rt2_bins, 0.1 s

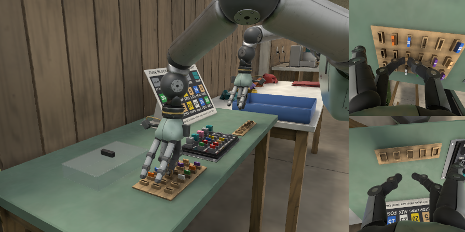R 416 -269 101, 2 12 -99, 18 98 12, 20, tips 0 -20 145, 23 96 135, 0 18 146, -23 103 129. L 530 319 37, 2 12 -99, -17 -98 -13, 0, tips 0 8 144, 23 -90 139, 0 -8 146, -23 -91 139. Base. Camera 262 951 373, 36 -90 -26, -93 -37 -1

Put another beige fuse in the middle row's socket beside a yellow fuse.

0 128 128 128 128 128 128 214 128 128 128 128 128 128 128 128 128 128 128 128 127 122 136 128 128 128 254 128 128 128 128 131 129 128 128 128 128 128 128 128 128 128
